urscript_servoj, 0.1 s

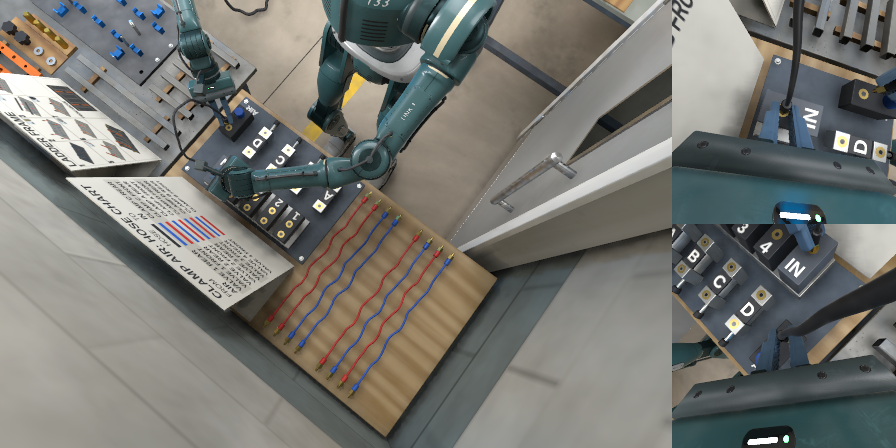R joints 66 68 -91 118 73 -38 -4, 426 -193 94, 33 48 -81, 82 -57 0, 14. L joints 70 3 -86 51 101 -50 -49, 560 -114 80, 6 -62 -78, -100 -9 0, 14. Torso joints 482. Base. Camera 640 366 1208, -15 -12 -98, -62 79 0
servoj([1.1482, 1.1942, -1.5881, 2.0656, 1.2756, -0.6703, -0.0676]) # right
rq_move(223) # right
servoj([1.2185, 0.0521, -1.5011, 0.8919, 1.7612, -0.8779, -0.8523]) # left
rq_move(222) # left
set_torso([0.482])
set_base([0.000, 0.000, 0.0000])

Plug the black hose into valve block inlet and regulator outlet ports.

servoj([1.1494, 1.1926, -1.5877, 2.0610, 1.2825, -0.6709, -0.0733]) # right
rq_move(255) # right
servoj([1.2083, 0.0359, -1.5072, 0.8609, 1.7580, -0.8815, -0.8642]) # left
rq_move(255) # left
set_base([0.000, 0.000, 0.0005])
